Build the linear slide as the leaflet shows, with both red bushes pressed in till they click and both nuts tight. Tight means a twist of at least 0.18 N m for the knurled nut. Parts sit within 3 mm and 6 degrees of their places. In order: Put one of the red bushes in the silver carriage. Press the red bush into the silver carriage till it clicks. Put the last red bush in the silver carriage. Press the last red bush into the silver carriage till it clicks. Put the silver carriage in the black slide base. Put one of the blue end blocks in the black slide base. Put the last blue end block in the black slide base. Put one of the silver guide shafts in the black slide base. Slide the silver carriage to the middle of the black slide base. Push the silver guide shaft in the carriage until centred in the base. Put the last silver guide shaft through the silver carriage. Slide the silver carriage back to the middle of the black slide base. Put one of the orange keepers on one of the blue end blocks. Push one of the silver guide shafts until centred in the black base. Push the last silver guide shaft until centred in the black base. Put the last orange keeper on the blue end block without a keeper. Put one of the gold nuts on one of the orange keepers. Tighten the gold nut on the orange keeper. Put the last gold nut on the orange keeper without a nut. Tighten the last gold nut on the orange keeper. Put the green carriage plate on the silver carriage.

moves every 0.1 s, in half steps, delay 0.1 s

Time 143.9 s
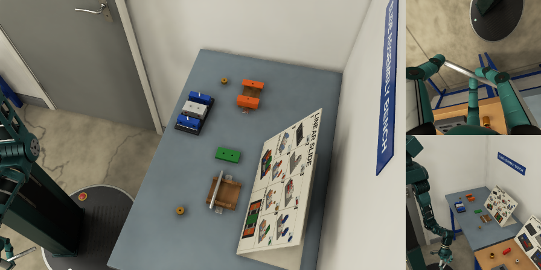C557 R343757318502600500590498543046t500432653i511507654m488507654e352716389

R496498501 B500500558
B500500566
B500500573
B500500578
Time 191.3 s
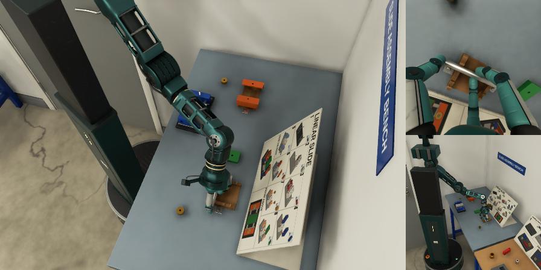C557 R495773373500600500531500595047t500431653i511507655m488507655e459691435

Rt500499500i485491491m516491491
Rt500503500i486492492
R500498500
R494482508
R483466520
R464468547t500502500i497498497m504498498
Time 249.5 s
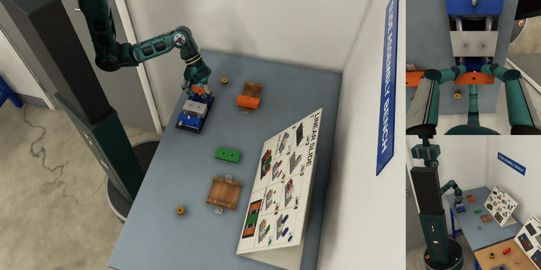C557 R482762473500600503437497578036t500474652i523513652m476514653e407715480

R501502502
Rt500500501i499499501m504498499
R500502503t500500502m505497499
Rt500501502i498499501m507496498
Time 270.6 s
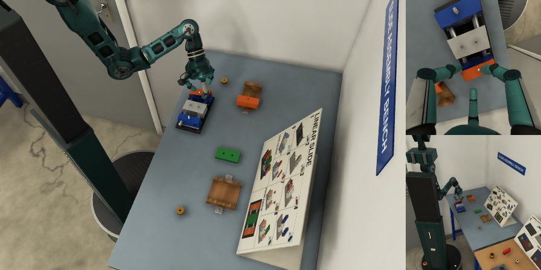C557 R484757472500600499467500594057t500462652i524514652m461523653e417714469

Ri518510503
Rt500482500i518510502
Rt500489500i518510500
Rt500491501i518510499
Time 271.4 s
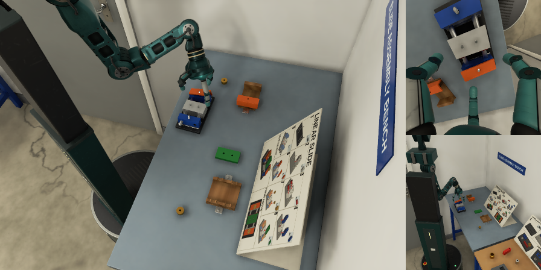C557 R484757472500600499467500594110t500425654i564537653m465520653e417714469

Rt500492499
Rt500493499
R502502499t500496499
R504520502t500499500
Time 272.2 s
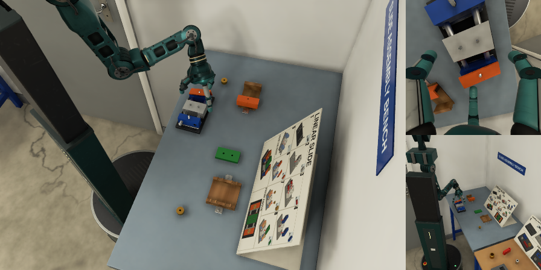C557 R485765473500600499467500594119t500417653i570540653m465520653e417714469

R499534493
R498518494
R497506497
hold
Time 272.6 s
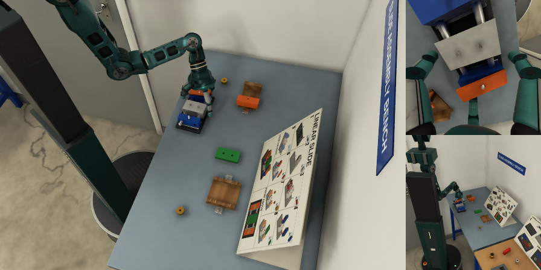C557 R485771472500600500467500594118t500419653i570540653m465520653e416715468

Rt500499500
hold
R499500496
R498500491
R495500488
R495500488m500500499
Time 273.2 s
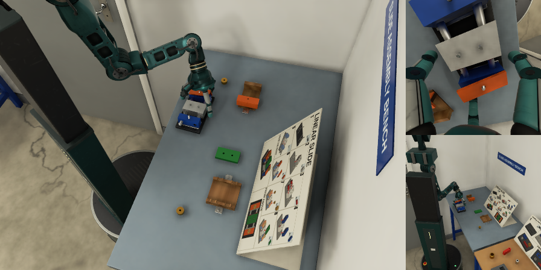C557 R485771471500600500467500594119t500418653i570540653m465520653e415715468

R496500490
R496500490m501499499
hold
Rm503499500
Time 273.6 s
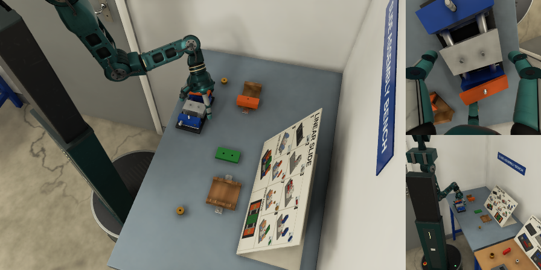C557 R484771469500600500467500594120t500418653i570540653m464521652e414715467

Rm504498500
Rm505497500
R498498501m506497500
R504494510m506496500
R506486519
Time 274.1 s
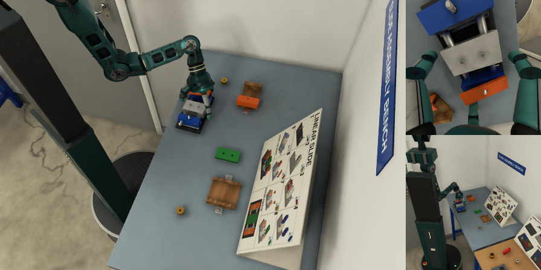C557 R484771470500600500467500594118t500418653i570540653m466520653e415715468

R504470517m504498499
R502454509m500500499
R501450502m497502500
R500456500m495503500
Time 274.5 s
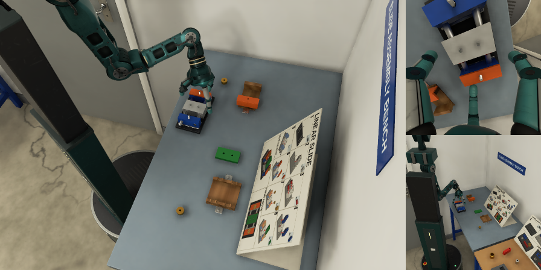C557 R485763472501600500467500594116t500418653i570540653m469518652e417715468

R500474500
R500490500
hold
hold
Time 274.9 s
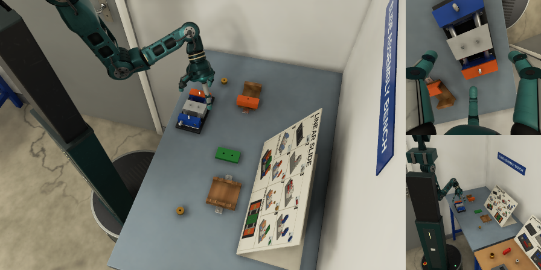C557 R485759472500600500467500594119t500418653i570540653m465520652e417715469

hold
R491496487500488500500
R481492469500478500500
R472492455500468500500
R470496450500464500500
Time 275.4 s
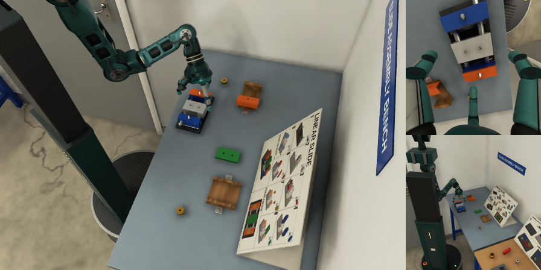C557 R482758467500600500454500589119t500418653i570540653m465520652e411716466

R465500448500460500500
R465500448500460500500
R468500448499460498500
R468500448499462498500
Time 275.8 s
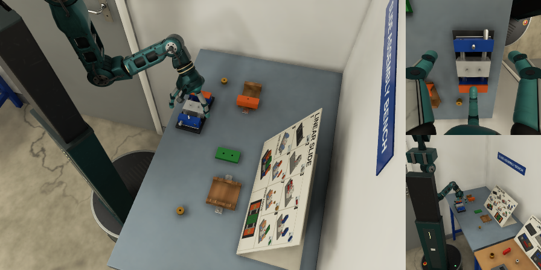C557 R475758456500600500431500572119t500418653i570540653m465520652e399716463

R467500449500462500500
R467500449500462500500
R469500452500464500500
R475500458497470500500
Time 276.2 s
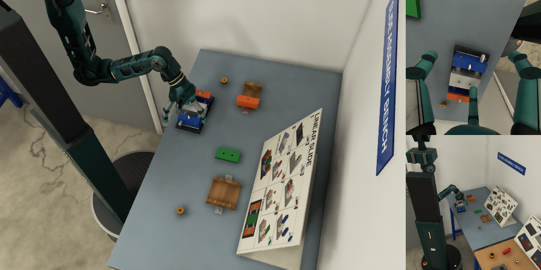C557 R468758445500600501414499551119t500418653i570540653m465520652e390716465

R486500475497482500500
R495500491
R499500498500498500500
hold
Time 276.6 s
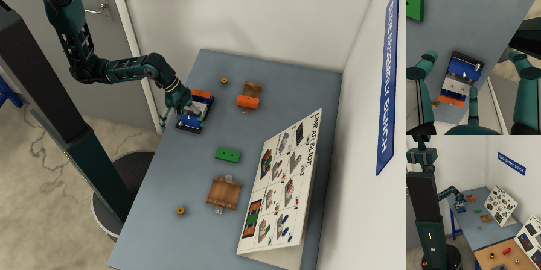C557 R466758442500600500410500544119t500418653i570540653m465520652e388715467

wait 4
R498500501
hold
hold
hold
Rt500491497i492495501m482510500
Ri482489504
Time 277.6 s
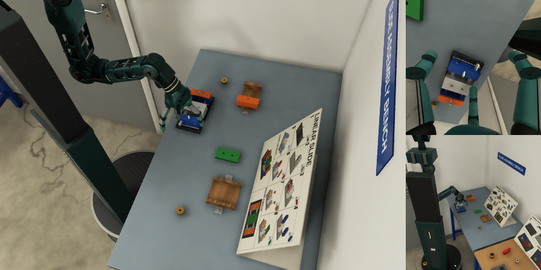C557 R466758442500600500410500544119t500418653i569540653m464521652e388715467

Rt500492497i482489504m482510500
Rt500495498i482489502m485508499
Ri482489500m489507499
Ri482489499m490506499
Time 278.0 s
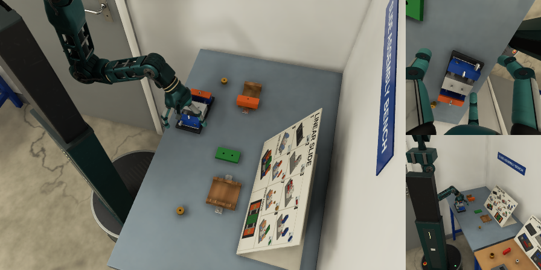C557 R466758442500600500410500544127t500407649i548528657m443533652e388715467

Ri482490498m493504500
Rt500501500i485491498m494504500
Ri486492498m494503500
Ri487493498m494504499
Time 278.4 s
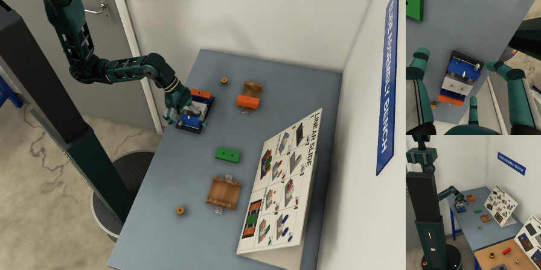C557 R466758442500600500410500544120t500406649i530517655m434538652e388715467

Ri489494498m494504499
Rt500499500m494504498
R500504500m494503498
R497518497500498500500t500499500m494503498
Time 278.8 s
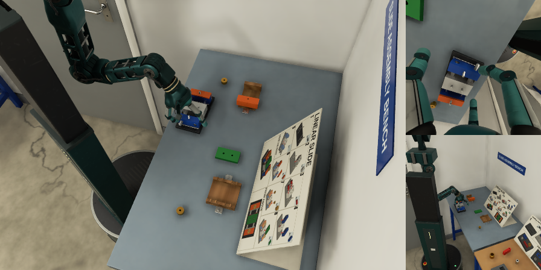C557 R466758442500600500410500544116t500407649i516509653m426543651e388715467

R492534494t500499500
R491544492500498500500
R493546492500498500500
R497542497
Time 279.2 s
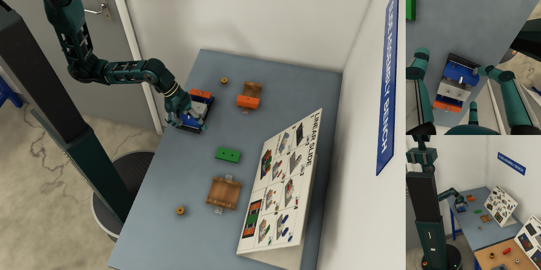C557 R465765441500600500409500542120t500405648i516509653m421546649e386715468

R500534500
R500518503
Rt500501500
R500500500
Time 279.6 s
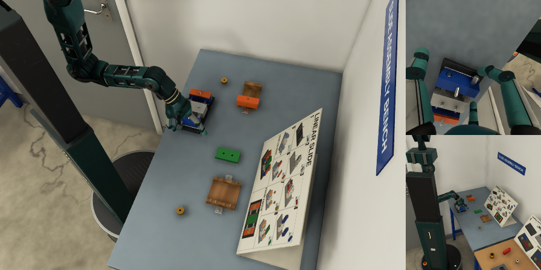C557 R465771441500600500409500542120t500405649i516509653m420546649e386715468

hold
hold
R503500503
R507500508
R508500509
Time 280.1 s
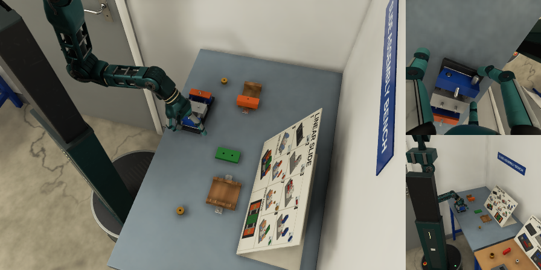C557 R465771441500600500409500542119t500407649i516509653m420546649e386715468

R507500508
R505500509
R504500510
R505500512
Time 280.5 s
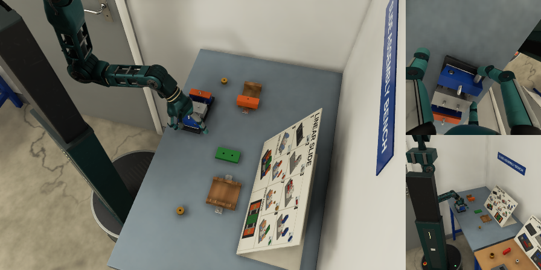C557 R466771443500600500409500542119t500407649i516509653m420546649e386715467

R504500510
R504500510
R504500510
R505500512
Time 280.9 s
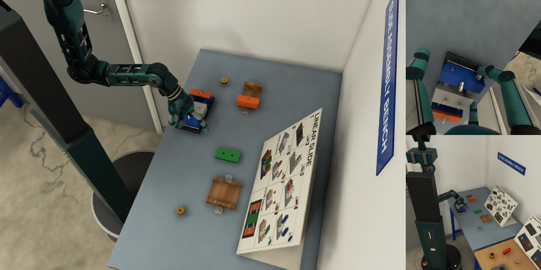C557 R467771445500600500409500542119t500407649i516509653m420546649e387715466

R504500510
R502500506
hold
hold
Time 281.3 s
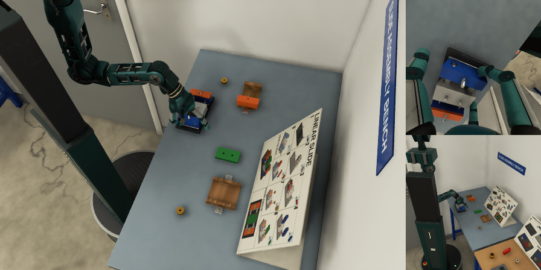C557 R468771447500600500409500542119t500407649i516509653m420546649e387715466

R501500502i499499499
R501498504
hold
hold
R498492494i499499500
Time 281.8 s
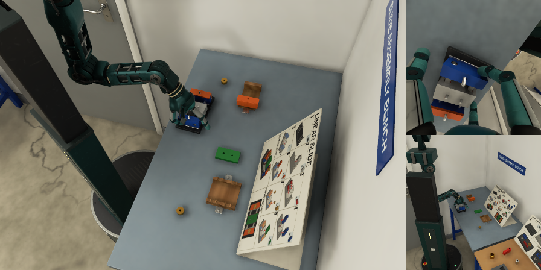C557 R468771447500600500409500542119t500407649i516509652m420546649e387715466

R495480488
R496464490
R498452494
R500452497i501500500
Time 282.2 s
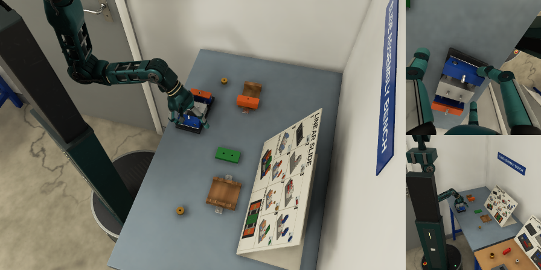C557 R467764446500600500409500542118t500407649i515508652m420546649e387715466

R500462500
R501478502
hold
hold
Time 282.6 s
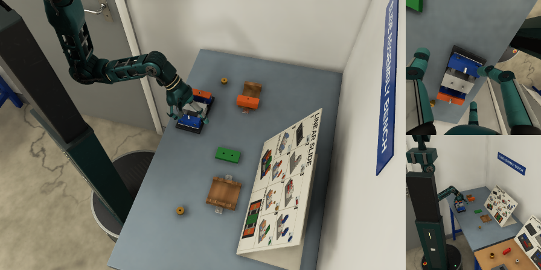C557 R467759446500600500409500542119t500407649i515509652m420546649e388715466

hold
hold
R518490506500508500500t500519504i521512500m511493504
R539478514500518500500t500525504m516491504
R562472523500528500500t500523503m516491503
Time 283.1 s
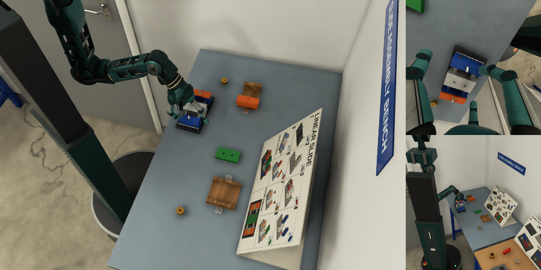C557 R471757447500600500412500547112t500422652i528516653m429541652e392716465

R576476527500534500500t500517500m512493501
R582480530500536500500t500513500m510494500
R583482531500536500500t500512500m510494500
R583488531500536500500t500510500m510494500
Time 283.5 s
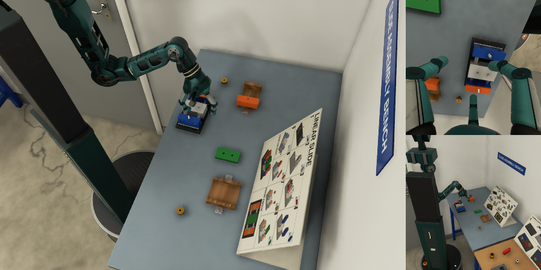C557 R487752453500600500426500568094t500442653i536521652m444533653e411716464

R584492533500536500500t500509500m510494500
R583500531500536500500t500508500m510494500
R583504531500536500500t500509500m510494500
R584510530500536500500t500505500m510494500
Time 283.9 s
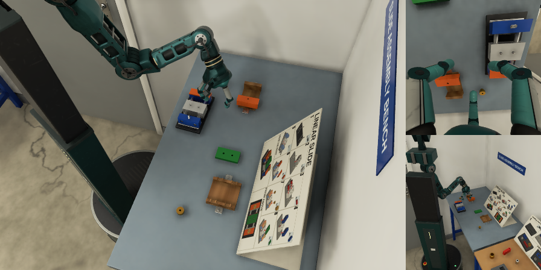C557 R504752460500600500447500585077t500452653i536521652m455526653e432710467

R582516530500536500500t500505500m509495500
R577522528500534500500t500504500m504497500
R572528528500532500500t500502500i498499500
R555528521499528498500t500507498i491495498m508496498
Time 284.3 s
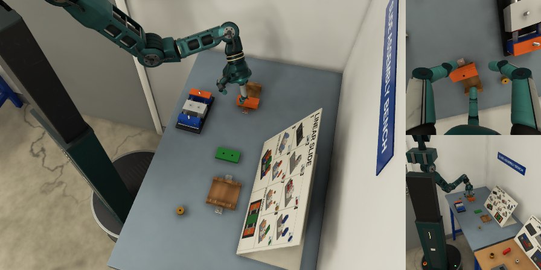C557 R521757466499600500469500595068t500458653i536521652m463522653e451700472

R539524514499520498500t500501500i500500501m502499500
R518516508502510499500i502501500
R505506503502504499500
Ri502501500
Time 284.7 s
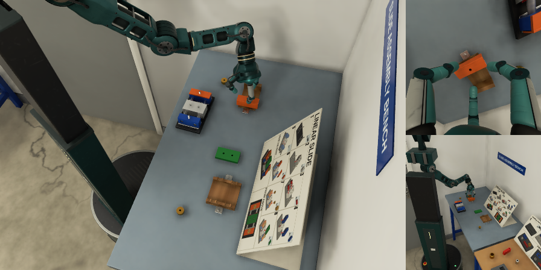C557 R526760468500600500479500598065t500459653i535520652m465520653e458694473

hold
hold
hold
Rt500502500i508504500m502499500
hold
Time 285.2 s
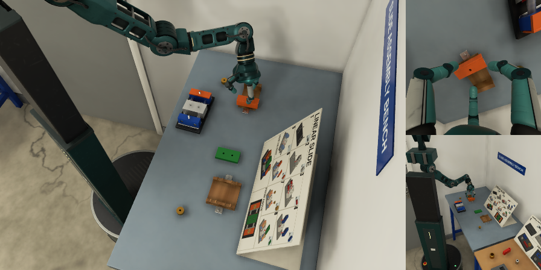C557 R526760468500600500479500598065t500459653i536521652m465520653e458694473

Rt500502500
hold
hold
hold
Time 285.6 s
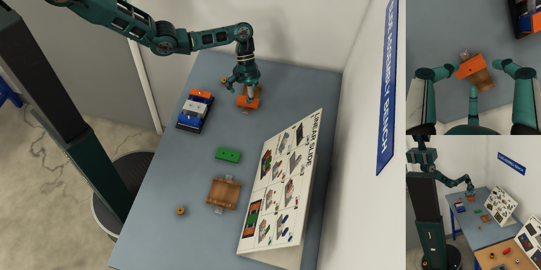C557 R526760468500600500479500598068t500461653i543525652m467519653e458694473

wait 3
R500518500
R500538500
R500546500
R500540500
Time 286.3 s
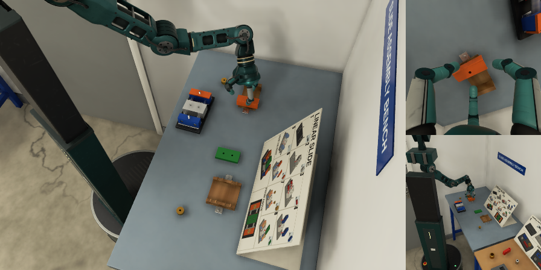C557 R526765468500600500479500598068t500461653i543525652m467519653e459692474

R500524500
hold
hold
hold
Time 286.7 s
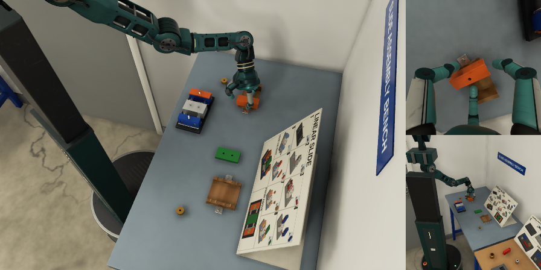C557 R526769468500600500479500598068t500461653i543525652m467519653e460691474

Rt500511500i490494500m509495500
Rt500515501i489494500m509495501
Rt500515500m509495501
Rt500511500i495497500m510494500
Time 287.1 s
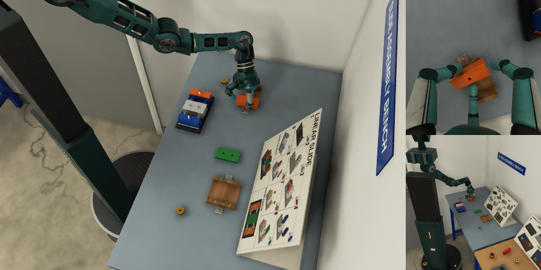C557 R526769468500600500479500598050t500472653i535520652m473515653e460691474

Rt500506499m509495499
Rt500504499m508495498
Rt500506498i498499500m512493496
Rt500508497i496498499m515492494
Rt500510496i495497499m515491493
Rt500512495m516491492
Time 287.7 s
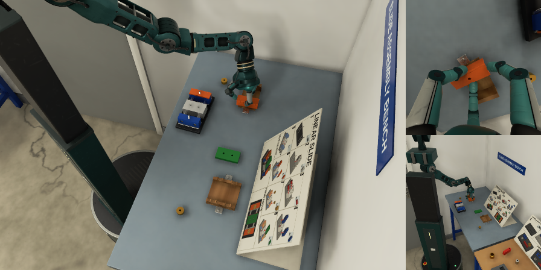C557 R526769468500600500479500598039t500478653i533519653m479512654e460691474

Rt500514494i494497499
Rt500516494i493496499m516491492
R500498500
R500486500
R500472500
R500458500
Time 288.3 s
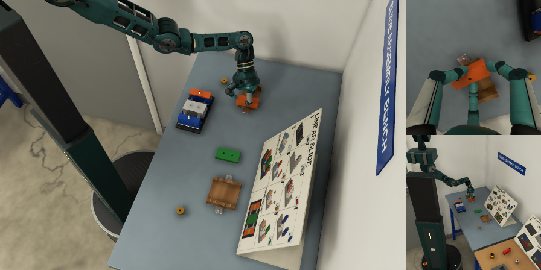C557 R526767468500600500479500598039t500479653i532519653m479512654e459692474

R496452501500498500500
R477450501500486500500
R456448501500472500500
R436448500498468501500
